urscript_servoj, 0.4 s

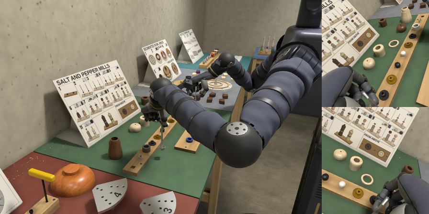R joints 29 32 -43 136 21 -96 64, 439 -86 141, 5 24 -97, 100 -1 5, 0, tips 17 36 106, 19 53 108, 7 45 65, -10 41 58, -22 41 53. L joints 37 68 -41 116 86 -56 2, 466 232 139, -12 -20 -97, -79 61 -3, 0, tips 17 -36 106, 19 -52 108, 6 -44 65, -10 -41 58, -21 -41 53. Torso joints 719. Base. Camera 120 1014 579, 38 -84 -39, -91 -41 2
servoj([0.5123, 0.5610, -0.7425, 2.3726, 0.3741, -1.6718, 1.1176]) # right
rq_move(255) # right
set_thumb([0.017, 0.036, 0.106]) # right
set_index([0.019, 0.053, 0.108]) # right
set_middle([0.007, 0.045, 0.065]) # right
set_ring([-0.010, 0.041, 0.058]) # right
set_little([-0.022, 0.041, 0.053]) # right
servoj([0.6439, 1.1872, -0.7240, 2.0185, 1.4927, -0.9830, 0.0410]) # left
rq_move(255) # left
set_thumb([0.017, -0.036, 0.106]) # left
set_index([0.019, -0.052, 0.108]) # left
set_middle([0.006, -0.044, 0.065]) # left
set_ring([-0.010, -0.041, 0.058]) # left
set_little([-0.021, -0.041, 0.053]) # left
set_torso([0.719])
set_base([0.000, 0.000, 0.0000])

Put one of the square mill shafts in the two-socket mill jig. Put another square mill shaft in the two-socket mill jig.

servoj([0.5280, 0.3875, -0.9163, 2.3942, 0.1836, -1.8209, 1.1975]) # right
set_thumb([0.018, 0.040, 0.105]) # right
set_index([0.020, 0.050, 0.106]) # right
set_middle([0.007, 0.044, 0.064]) # right
set_ring([-0.010, 0.042, 0.057]) # right
set_little([-0.021, 0.041, 0.052]) # right
servoj([0.7062, 1.0496, -0.7652, 2.0222, 1.5765, -1.1156, -0.1696]) # left
set_thumb([0.018, -0.040, 0.105]) # left
set_index([0.020, -0.049, 0.106]) # left
set_little([-0.021, -0.041, 0.052]) # left
set_base([0.000, 0.000, -0.0004])
